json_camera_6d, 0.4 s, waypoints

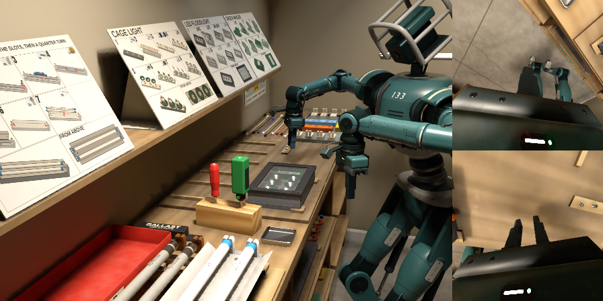R 267 -26 2083, -3 94 35, -13 -35 93, 24. L 346 122 1423, 3 96 28, -19 -27 94, 0. Base. Camera 675, -2 -96 -29
{"right": {"position": [0.267, -0.026, 2.083], "rotation": [-0.991, 0.022, -0.133, -0.132, -0.348, 0.928], "gripper": 0.024}, "left": {"position": [0.346, 0.122, 1.423], "rotation": [-0.981, 0.086, -0.175, -0.192, -0.273, 0.943], "gripper": 0.000}, "base": [0.000, 0.000, 0.000]}

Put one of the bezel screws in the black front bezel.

{"right": {"position": [0.265, -0.045, 2.234], "rotation": [-0.945, -0.081, 0.317, 0.327, -0.285, 0.901], "gripper": 0.024}, "left": {"position": [0.346, 0.122, 1.423], "rotation": [-0.981, 0.086, -0.175, -0.192, -0.272, 0.943], "gripper": 0.000}, "base": [0.000, 0.000, 0.000]}
